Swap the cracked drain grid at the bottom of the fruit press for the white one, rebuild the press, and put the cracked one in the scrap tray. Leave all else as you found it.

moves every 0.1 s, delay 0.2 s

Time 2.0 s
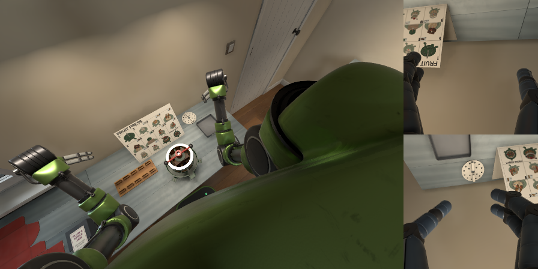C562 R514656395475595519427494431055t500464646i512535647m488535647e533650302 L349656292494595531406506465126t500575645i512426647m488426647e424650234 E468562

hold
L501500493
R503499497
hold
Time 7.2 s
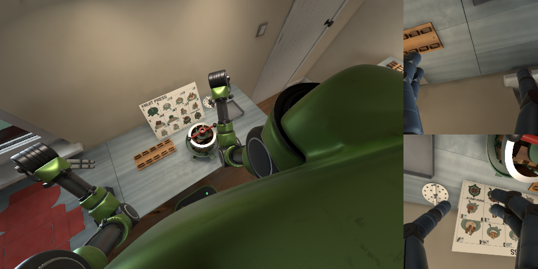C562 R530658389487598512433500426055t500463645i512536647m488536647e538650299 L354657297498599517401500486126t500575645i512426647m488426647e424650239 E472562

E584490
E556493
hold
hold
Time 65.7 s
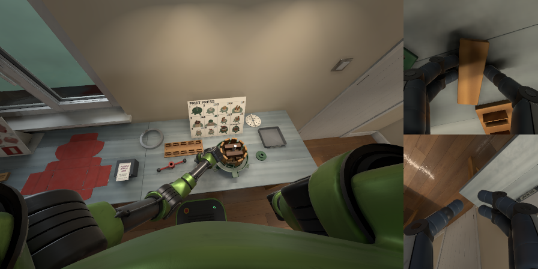C559 R671659278509599514418500557020t500481645i512518646m488517646e582651258 L501733328500600500404500528033t500526646i512476647m488476647e463651262 E494559

L499499499t500483494
L499497499
L500494499i500514496m500513496
L500490499
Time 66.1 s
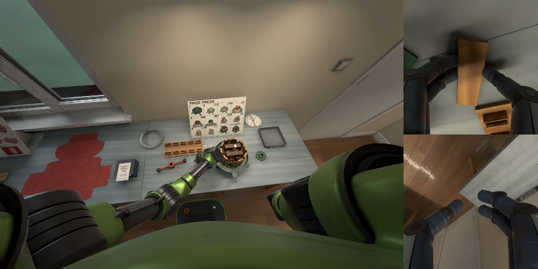C559 R671659278509599514418500557020t500481645i512518646m488517646e582651258 L501733327500600500404500528030t500524645i512476646m488476646e463651261 E494559

L499486499
L499483499
L499485499
L499489500
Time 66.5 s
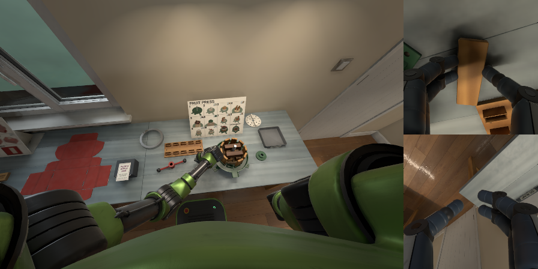C559 R671659278509599514418500557020t500481645i512518646m488517646e582651258 L501729327500600500404500528030t500524645i512476646m488476646e462651261 E494559

hold
hold
hold
L500489499
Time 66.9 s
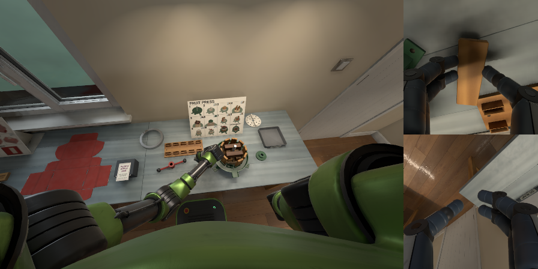C559 R671659278509599514418500557020t500481645i512518646m488517646e582651258 L501727328500600500404500528030t500524645i512476646m488476646e462651260 E494559

L500479500502500500500
L499471501507501499500
L498470503512501499500
L497474504517501499500
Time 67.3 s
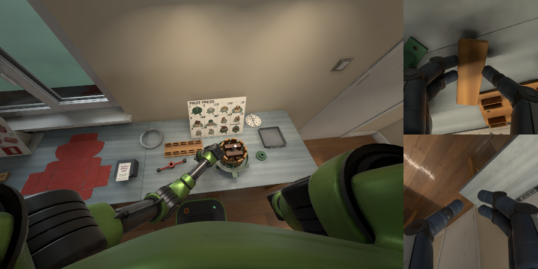C559 R671659278509599514418500557020t500481645i512518646m488517646e582651258 L502722328500600502404500528030t500524645i512476646m488476646e461652259 E494559

L498478505520501498500
L497482506522501498500
L498484507523501497500
L498486507524501497500
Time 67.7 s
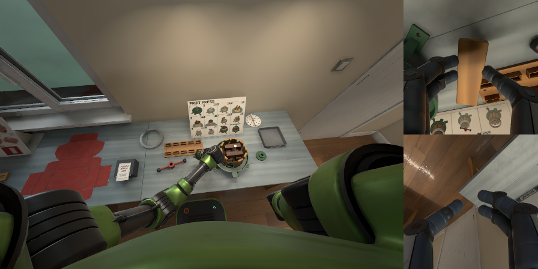C559 R671659278509599514418499557020t500481645i512518646m488517646e582651258 L501715330502598521404496529030t500524645i512476646m488476646e456654252 E494559

L497488507524501497500
L497490507523501497500
L497491507522500496500
L497491506519500496500
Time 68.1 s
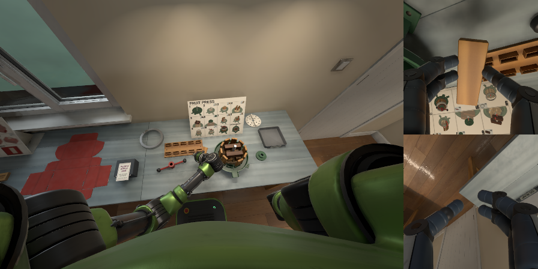C559 R671659278509599514418500557020t500481645i512518646m488517646e582651258 L500711333505589544405491528030t500524645i512476646m488476646e450655246 E494559

L497493504515500497500
L498495502510500498500
hold
hold
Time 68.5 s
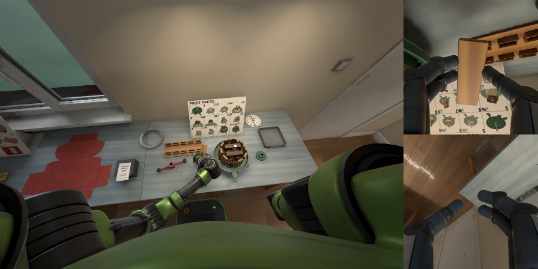C559 R671659278509599514418500557020t500481645i512518646m488517646e582651259 L500708336508580559404490527030t500524645i512476646m488476646e447656243 E494559

L499499499
hold
hold
R489501506502496501500t500493500i500507500m500508500
R477503515503491503500
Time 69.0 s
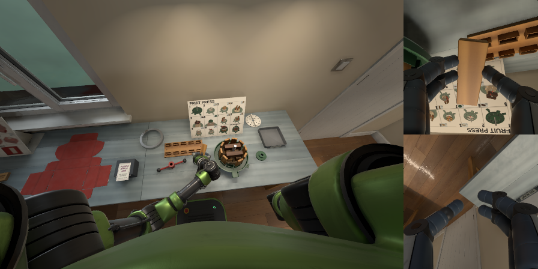C559 R671659278509599514418500557020t500481645i512518646m488517646e582651258 L500708336508579561404490527030t500524645i512476646m488476646e446656242 E494559

R463506526505485505500
R454507534506481507500
R448507539506479509500
R446507541506477510500
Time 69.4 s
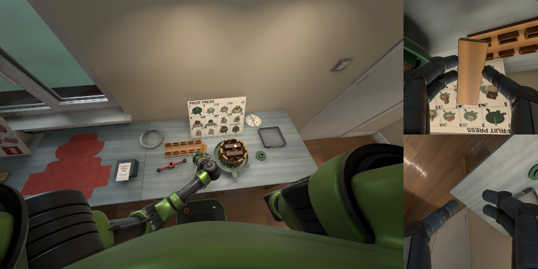C559 R662661285503598519411494546033t500474645i512524646m488525646e577652258 L500708336508579561404490527030t500524645i512476646m488476646e446656242 E494559

R445507542506477510500
R445507543506477510500
R444508543505477510500 Lt500485496m500514496
R444508542504476511500
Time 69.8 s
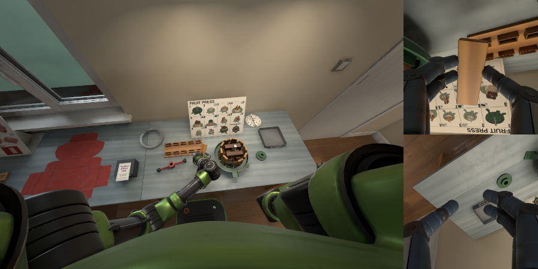C559 R645663298488596524404483523034t500474645i512525646m488525646e570654258 L500708336508579561404490527030t500524645i512476646m488476646e446656242 E494559

R444509541503476511500
R444508540503476511500
R443509540502477512500
R442509540501477512500
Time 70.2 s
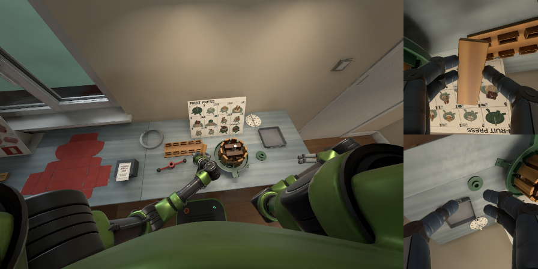C559 R628666312472593522404472497034t500474645i512525646m488525646e566655258 L500708336508579561404490527030t500524645i512477646m488477646e446656242 E494559

R442509538500477512500
R442508536499476511500
R441508535499476511500
R440508535498477511500
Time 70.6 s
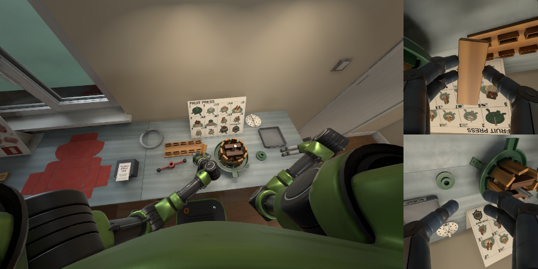C559 R610669324456589513412460474034t500474645i512525646m488525646e564654260 L500708336508579561404490527030t500524645i512477646m488477646e447656242 E494559

R439508534497477510500
R439507533496477510500
R437507531495477509500
R436507530494477509500
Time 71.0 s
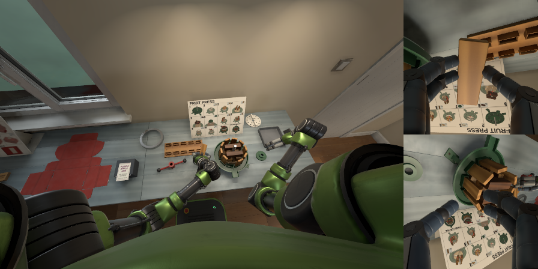C559 R591672335445584497426450455034t500474645i512525646m488525646e564654265 L500708336508579561404490527030t500524645i512477646m488477646e446656242 E494559

R435507529493477508500
R434506527492477508500
R433507525492477507500
R433508524491477507500
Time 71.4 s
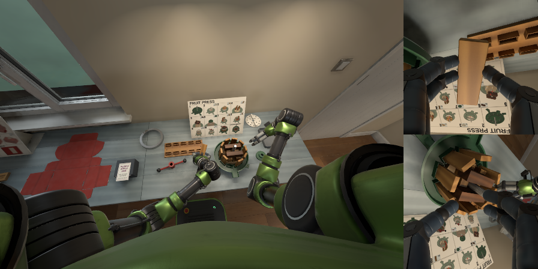C559 R572674344441577476444440443034t500474645i512525646m488525646e563652273 L500708336508579561404490527030t500524645i512477646m488477646e447656242 E494559

R432509522491477506500
R432508521490477505500
R431508521490478504500
R430508522490478504500
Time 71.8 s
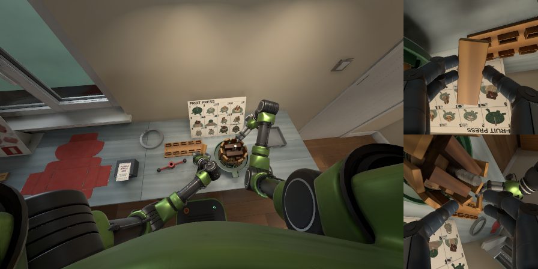C559 R551677351445570454464431438034t500474645i512525646m488525646e559649284 L500708336508579561404490527030t500524645i512477646m488477646e447656242 E494559

R429509522489478503500
R429511522489478503500
R430516522489478502500
R434521521490479501500
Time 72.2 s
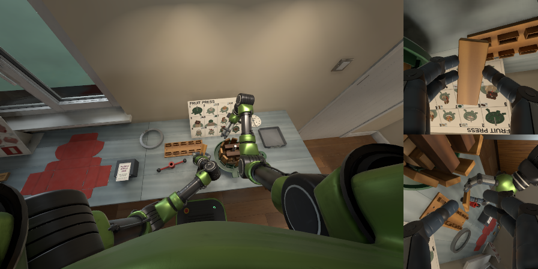C559 R530680357457561434482422440034t500474645i512525646m488525646e552642298 L500708335508579561404490527030t500524645i512477646m488477646e447656242 E494559

R448526516493484500500
R463530508496490500500
R478528495499495500500
R486525483500498500500
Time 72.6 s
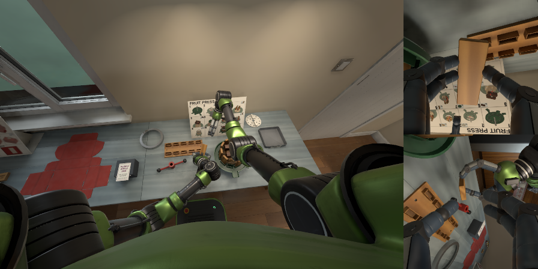C559 R513687363470553421494416446034t500474645i512525646m488525646e543630313 L501708335508579561404490527030t500524645i512477646m488477646e447656241 E494559

R490521476
R491518474
R494512480
R496507488
